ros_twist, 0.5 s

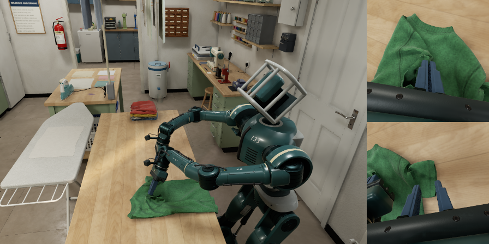R 537 -188 968, 31 17 -94, 1 -99 -17, 28. L 575 -29 924, 43 39 -81, 20 -92 -33, 2. Base. Camera 604 913 1790, -17 -87 -46, -98 18 2

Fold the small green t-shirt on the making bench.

right_twist: {linear: {x: 0.000, y: -0.002, z: 0.000}, angular: {x: 0.01, y: 0.00, z: 0.00}}
right_gripper: {position: 0.028}
left_twist: {linear: {x: 0.001, y: -0.005, z: -0.005}, angular: {x: 0.03, y: 0.00, z: -0.02}}
left_gripper: {position: 0.004}
cmd_vel: {linear: {x: 0.000, y: 0.000}, angular: {z: 0.000}}
